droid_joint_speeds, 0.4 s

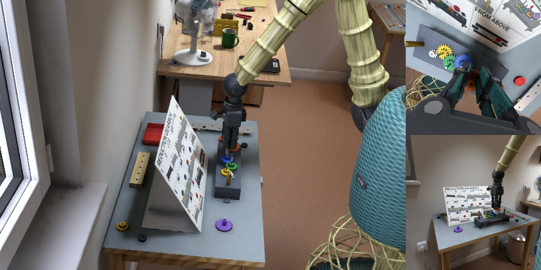R joints 160 7 -9 128 -6 -32 0, 560 -318 134, -1 0 -100, -9 -100 0, 22. Torso joints 454. Camera 1021 1069 1123, -21 -81 -55, -98 21 7

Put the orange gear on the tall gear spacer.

[-0.03, -0.06, -0.05, 0.01, 0.15, 0.03, 0.20, 0.85, 0.000]
